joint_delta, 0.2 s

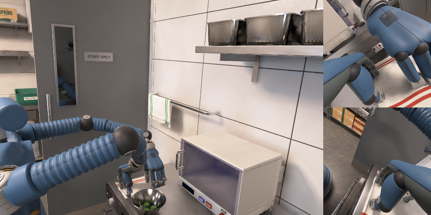R joints 118 21 43 98 -23 -26 -63, 611 -11 26, 0 0 -100, 6 100 0, 70, tips 26 27 198, 37 123 200, 7 122 199, -22 123 194. L joints 94 10 72 50 -41 -60 -68, 781 -28 26, 0 0 -100, 6 100 0, 70, tips 26 -27 198, 37 -122 200, 7 -122 200, -22 -123 193. Torso joints 89. Camera 90 -1157 859, 54 81 -23, 84 -54 4

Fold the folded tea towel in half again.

R498499498500499501500501t500500500i500500500m500501500r500501500 L497497498495499498498501t500500500i500499500m500500500r500500500
